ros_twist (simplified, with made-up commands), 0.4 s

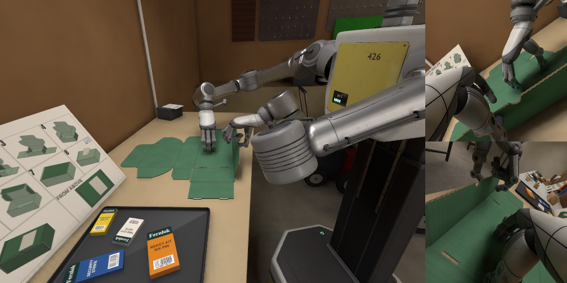R 521 -274 866, 1 3 -100, 15 99 3, 71, tips 12 8 134, 25 95 135, 6 95 134, -11 95 131. L 453 -151 914, 31 -7 -95, -92 22 -32, 15, tips 16 -29 122, 18 -73 123, 6 -47 80, -11 -43 72. Camera 636 527 1263, -14 -89 -43, -98 17 -4

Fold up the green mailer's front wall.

right_twist: {linear: {x: 0.000, y: 0.000, z: 0.000}, angular: {x: 0.00, y: 0.00, z: 0.00}}
right_gripper: {position: 0.069}
right_thumb: {thumb_x: 0.000, thumb_y: 0.000, thumb_z: 0.000}
right_index: {index_x: 0.000, index_y: 0.000, index_z: 0.000}
right_middle: {middle_x: 0.000, middle_y: 0.000, middle_z: 0.000}
right_ring: {ring_x: 0.000, ring_y: 0.000, ring_z: 0.000}
left_twist: {linear: {x: -0.022, y: 0.005, z: -0.006}, angular: {x: -0.02, y: -0.05, z: 0.00}}
left_gripper: {position: 0.014}
left_thumb: {thumb_x: 0.000, thumb_y: 0.000, thumb_z: 0.000}
left_index: {index_x: 0.000, index_y: 0.000, index_z: 0.000}
left_middle: {middle_x: 0.000, middle_y: 0.000, middle_z: 0.000}
left_ring: {ring_x: 0.000, ring_y: 0.000, ring_z: 0.000}
